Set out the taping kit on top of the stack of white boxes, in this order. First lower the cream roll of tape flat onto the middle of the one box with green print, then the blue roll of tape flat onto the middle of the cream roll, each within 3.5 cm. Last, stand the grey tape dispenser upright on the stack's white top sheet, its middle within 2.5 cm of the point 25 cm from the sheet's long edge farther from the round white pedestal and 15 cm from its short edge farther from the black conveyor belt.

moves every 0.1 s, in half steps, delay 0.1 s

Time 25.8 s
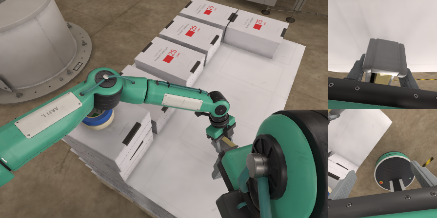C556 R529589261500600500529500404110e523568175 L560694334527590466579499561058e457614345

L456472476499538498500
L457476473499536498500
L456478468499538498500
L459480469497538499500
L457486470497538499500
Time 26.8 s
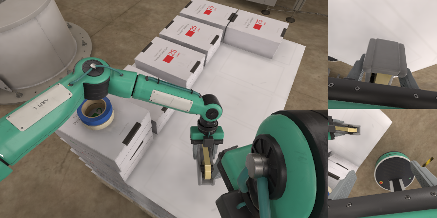C556 R529589261500600500529500404110e523568175 L537690321499590457600500497058e449611351

L458530479497536499500
L462540481497534499500e511520491
L471540485498524501500
L483534487500514500500
L490518492
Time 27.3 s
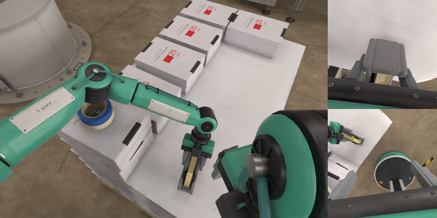C556 R529589261500600500529500404110e523568175 L527700316485590459594500466058e449615350

hold
hold
L499492498498500501500
hold
L500504500
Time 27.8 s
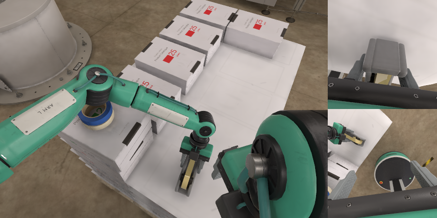C556 R529589261500600500529500404110e523568175 L526703315484590459593500463058e449617350

L502520503499500503500
L500526504
L499516503498500501500
L500508500500500500532
hold
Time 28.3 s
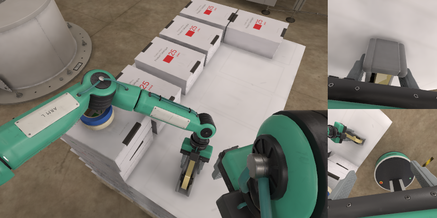C556 R529589261500600500529500404110e523568175 L527708316483589458593501463058e451620348

hold
L497500499
hold
hold
hold
hold
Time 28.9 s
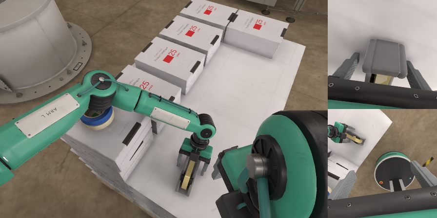C556 R529589261500600500529500404110e523569175 L527708316483590459593501463090e451620348

L500478500499500498500
L500456500
L501428502e493464511
L504410502
L504400507
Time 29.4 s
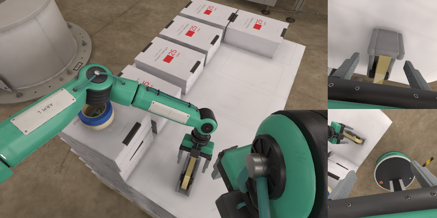C556 R529589261500600500529500404110e523569175 L527698316484590459593500463090e450616350

L504408510500500500500
L503426512e496468505
L501448513
L502472506
hold
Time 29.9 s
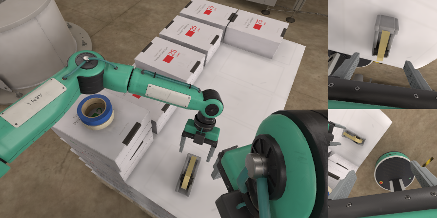C556 R529589261500600500529500404110e523568175 L528679320484590459593500463090e447606353

hold
hold
hold
hold
hold
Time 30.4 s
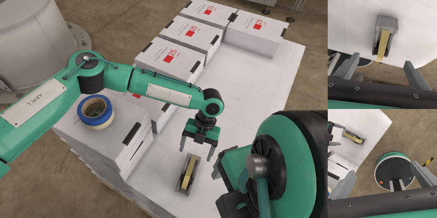C556 R529589261500600500529500404110e523568175 L528679320484590459593500463090e447606353

hold
hold
hold
hold
hold
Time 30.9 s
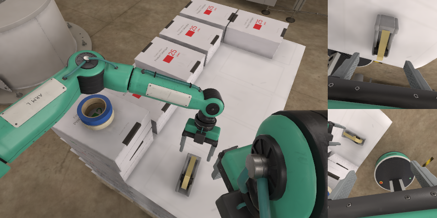C556 R529589261500600500529500404110e523568175 L528679320484590459593500463090e447606353

done
